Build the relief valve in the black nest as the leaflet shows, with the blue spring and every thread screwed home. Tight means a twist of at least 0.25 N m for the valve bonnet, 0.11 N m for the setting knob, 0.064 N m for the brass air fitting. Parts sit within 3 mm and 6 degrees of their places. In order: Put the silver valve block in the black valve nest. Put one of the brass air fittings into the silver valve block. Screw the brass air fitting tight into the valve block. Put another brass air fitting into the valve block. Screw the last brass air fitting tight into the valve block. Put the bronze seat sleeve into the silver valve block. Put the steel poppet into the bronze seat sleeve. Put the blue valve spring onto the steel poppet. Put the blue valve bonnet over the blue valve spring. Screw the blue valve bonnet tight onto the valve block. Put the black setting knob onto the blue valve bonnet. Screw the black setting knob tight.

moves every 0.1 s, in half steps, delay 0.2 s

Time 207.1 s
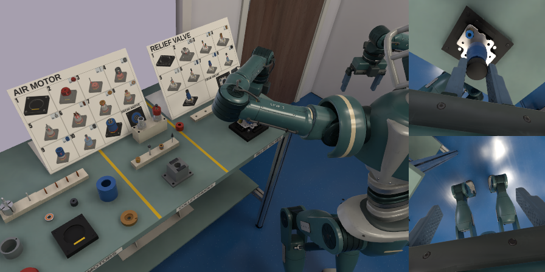C544 R655688513500600500599500511110e728651520 L556705499501600501559498581029e525646431

L500502500500604500500e498514501
L500502500500600500500
L500502500500582500500
L500502500500560500500
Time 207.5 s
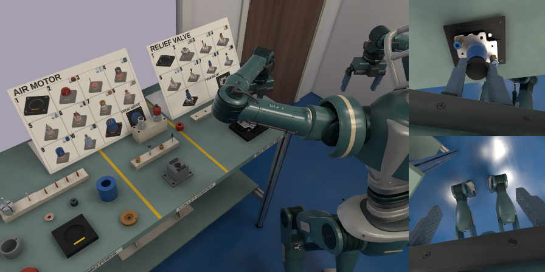C544 R655688513500600500599500511110e728651520 L555705499501600500598499518029e524647431

L500502500500534500500
hold
hold
L500502500500500500515
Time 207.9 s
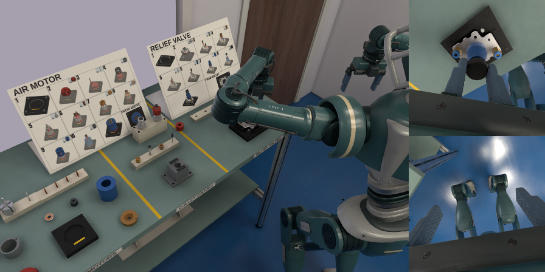C544 R655688513500600500599500511110e728651520 L555705499501600500599499490029e524648431

L500502500500500500508
hold
hold
L500498500500494500500
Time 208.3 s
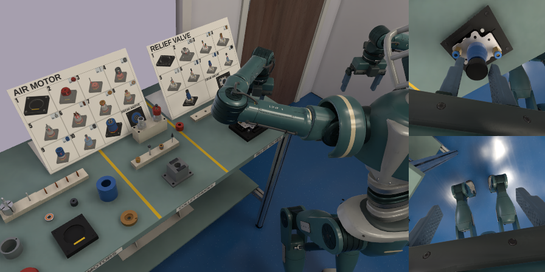C544 R655688513500600500599500511110e728651520 L555706499501600500599499489037e524648431

L500498500500476500500
L500500500500452500500
L500500500500424500500
L500500502500402500500
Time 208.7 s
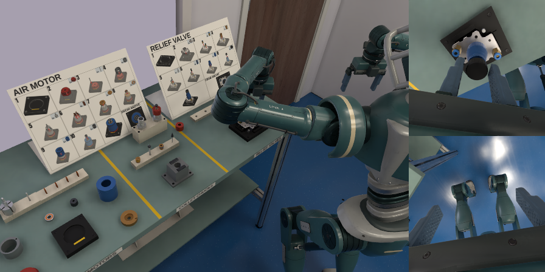C544 R655688513500600500599500511110e728651520 L555706499501600500600499507037e524647431

L500500502500392500500e500498500
L500500500500390500500
L500500498500390500500
L500500500500388500500
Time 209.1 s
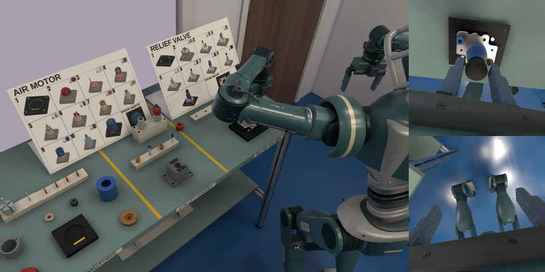C544 R655688513500600500599500511110e728651520 L555706499501600501567499574037e525646431

L500500500500388500500
L500500500500388500500
L500500500500390502500
L500500500500388502500
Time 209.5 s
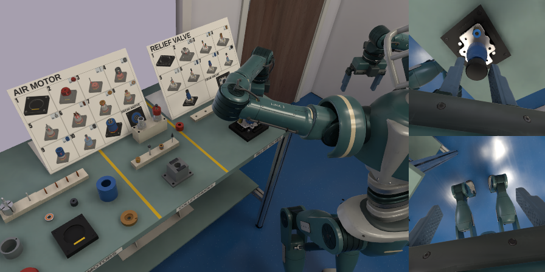C544 R655688513500600500599500511110e728651520 L556706499500600501491499600037e525644431

L500498500500388500500e502492499
L500500500500388500500
L500500500500390500500
L500500500500388502500
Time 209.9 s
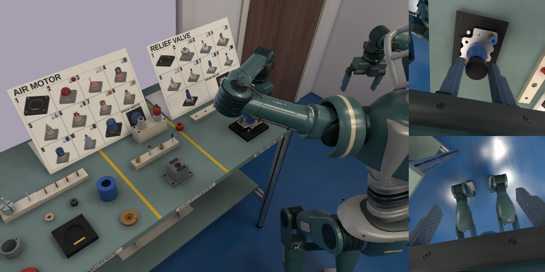C544 R655688513500600500599500511110e728651520 L556706499499600500421499561037e526641431

L500500500500388502500
L500500500500390502500e506484499
L500500500502390500500
L500500500502388500500
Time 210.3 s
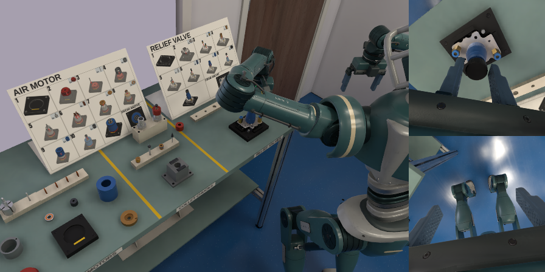C544 R655688513500600500599500511110e728651520 L556705499498600499400498493037e527637431

L500498500500388500500
L500500500498390500500
L500500500500390502500
L500500500500388502500
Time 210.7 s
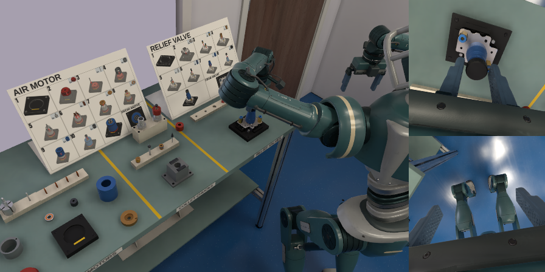C544 R655688513500600500599500511110e728652520 L556705499500600498445498417037e530632431

L500500500500388500500
L500500500500390500500
L500500500500390500500
L500500500500392500500e520466509
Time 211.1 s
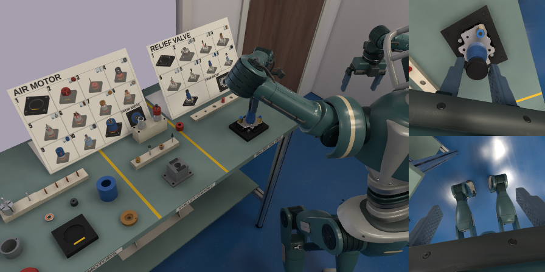C544 R655688513500600500599500511110e728652520 L555705499501600498524498403037e534624432

L500500500500412500500
L500500500500436500500
L500500500500466500500
hold
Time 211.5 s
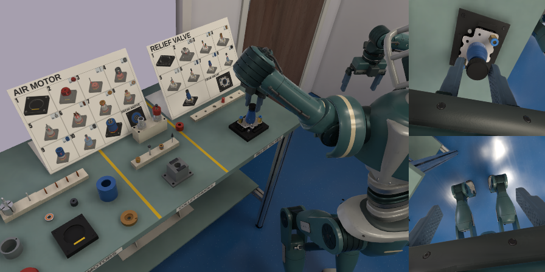C544 R655688513500600500599500511110e728651520 L555706499502600499578498438037e538617434

L500500500500498500500
hold
hold
hold
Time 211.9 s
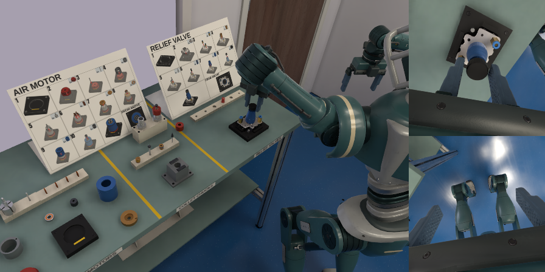C544 R655688513500600500599500511110e728651520 L555705499502600499581498442037e538617434

L502500500500502500496
hold
L500500500500500500496
hold
L500500498500500500496
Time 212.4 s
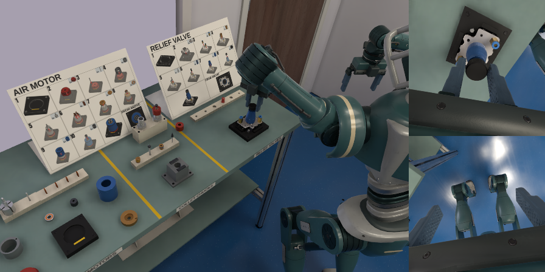C544 R655688513500600500599500511110e728651520 L556705499502600499581498441030e538617434

hold
L500500500500504500496
L500500500500520500505
L500500500500544500500
L500500500500572500500
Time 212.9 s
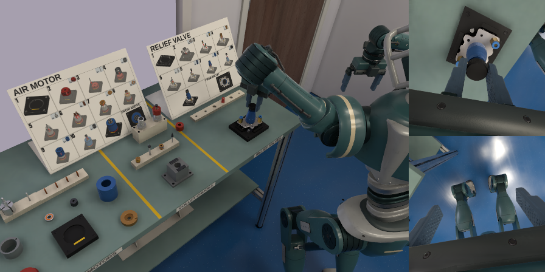C544 R655688513500600500599500511110e728651520 L556705499502600499579498439029e538617434

L500502500500592500500
L500502500500602500500
L500502500500604500500
L498502500500602500500
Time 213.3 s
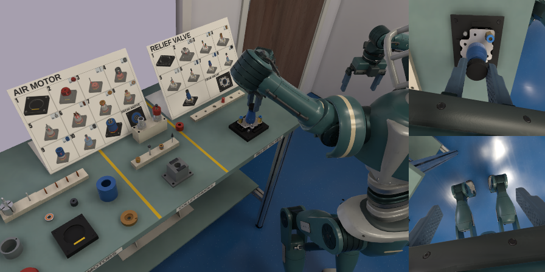C544 R655688513500600500599500511110e728651520 L556705499501600498535498406029e534623433

L498502500500602500500
L500502502500604500500e481538495
L500502502500604500500
L500502502500604498500
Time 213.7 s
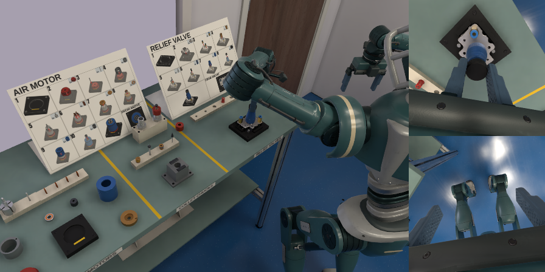C544 R655688513500600500599500511110e728651520 L556705499499600498460498408029e530631432

L500502502500604498500
L500502500500604500500
L500502500500604500500
L500500500499604498500
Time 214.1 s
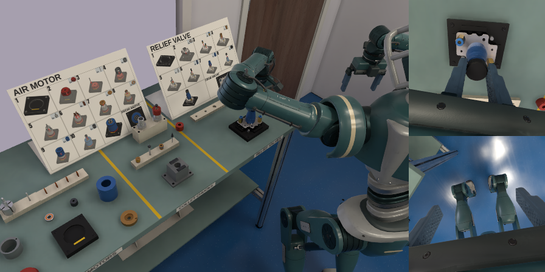C544 R655688513500600500599500511110e728651520 L556706499498600499408498462029e527636431

L500500502499604498500
L502500500500604500500
L502502500500602498500
L502502500500602498500
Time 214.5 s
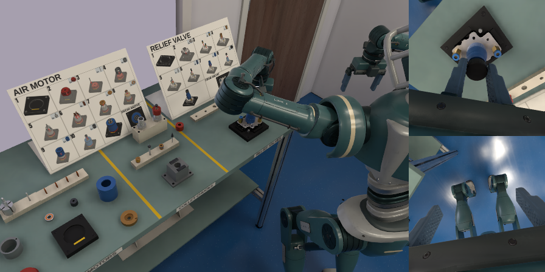C544 R655688513500600500599500511110e728651520 L556706499498600500407498537029e526640431

L502500500500604498500
L502500500499604498500
L502502500498604500500
L502502500500604500500
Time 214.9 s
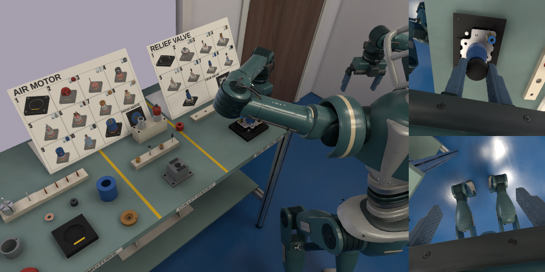C544 R655688513500600500599500511110e728651520 L556706499499600501459498591029e525643431

L500502500499604498500
L500502500499602498500
L502502499500604500500e496516501
L502502500500604500500
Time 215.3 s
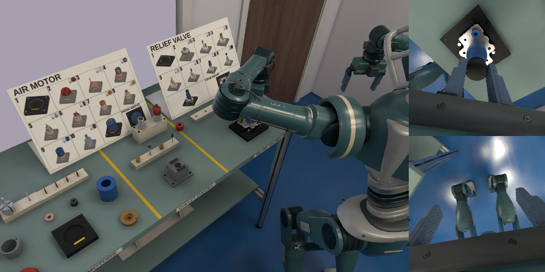C544 R655688513500600500599500511110e728651520 L556706499501600501534499594029e525645431

L500502500498604500500
L500502498498604500500
L500500498500600500500
L500500498500582500500
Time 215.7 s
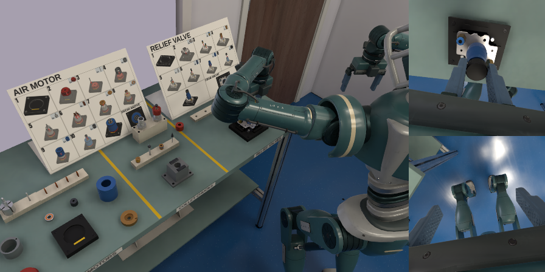C544 R655688513500600500599500511110e728651520 L556706499501600501590498544029e524647431

L500500498498558500500
L500502500498532500500
hold
L500500498500502500500
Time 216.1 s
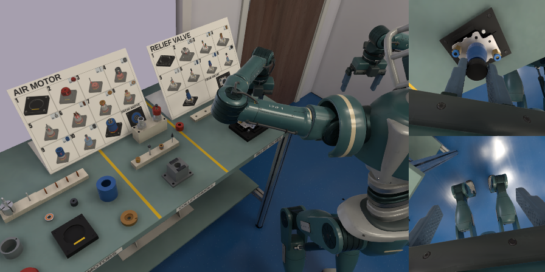C544 R655688513500600500599500511110e728651520 L556706499502600500600498492029e524647431

hold
hold
L500500498498500500514
L500500500498500500508
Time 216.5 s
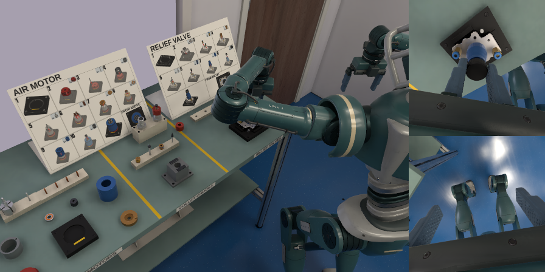C544 R655688513500600500599500511110e728651520 L556706499502600500599498490029e524647431

hold
hold
L498500500500496500500
L498500500502476500500
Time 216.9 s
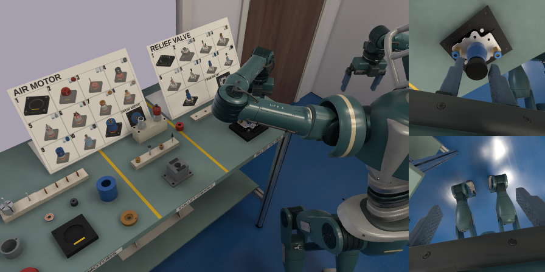C544 R655688513500600500599500511110e728651520 L556706499502600499599498490037e524647432

L500500500502452500500e499508498
L500500500500424500500
L500500500500402500500
L500500500500392500500
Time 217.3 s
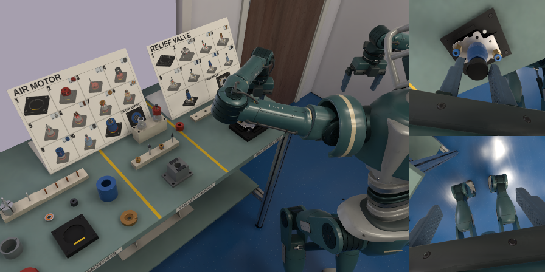C544 R655688513500600500599500511110e728651520 L555706499502600500599498515037e524648431

L500500500500390500500
L500500500500388500500e502494500
L500500500500388500500
L500500500500388500500
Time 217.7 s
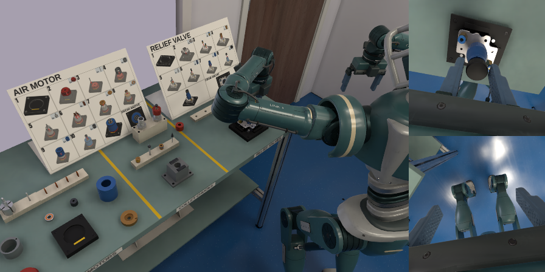C544 R655688513500600500599500511110e728651520 L556706499501600501559498581037e525646431

L500500500500390500500
L500500500500390500500e504492501
L500500500500388502500
L500500500500390502500
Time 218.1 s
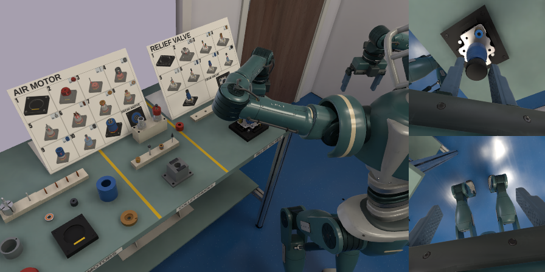C544 R655688513500600500599500511110e728651520 L556706499500600502480498598037e525644431

L500498500500388500500e502490500
L500500498500390500500
L500500500500390500500
L502500500500388500500
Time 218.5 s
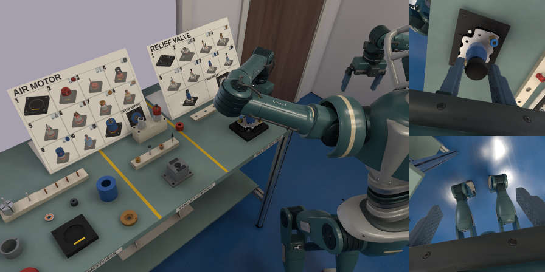C544 R655688513500600500599500511110e728651520 L556706499498600500415499552037e526641431

L500500500500388500500
L500500500500390502500
L500500500500390502500
L500500500500388500500
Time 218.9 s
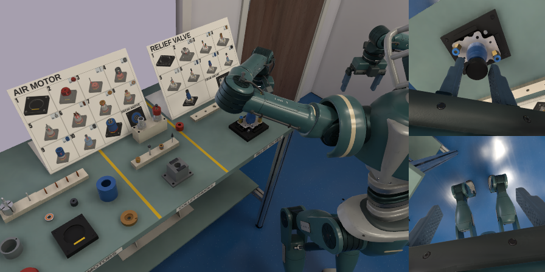C544 R655688513500600500599500511110e728651520 L556706499499600499404498473037e527636431

L500500500500388500500
L500500500500388500500e512476503
L500500500500390502500
L500500500500390502500
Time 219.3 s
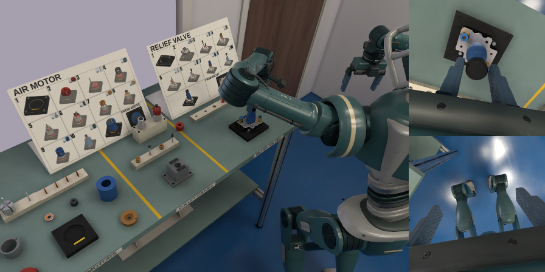C544 R655688513500600500599500511110e728651520 L556706499500600498454498411037e530630432

L500500500500390502500
L500500500500388500500
L500500500500392500500
L500500500500412500500
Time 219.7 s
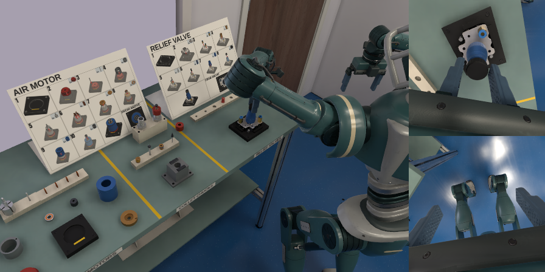C544 R655688513500600500599500511110e728651520 L556706499500600498534498406037e534623433

L500500500500436500500
L500500500500466500500e506494499
hold
hold
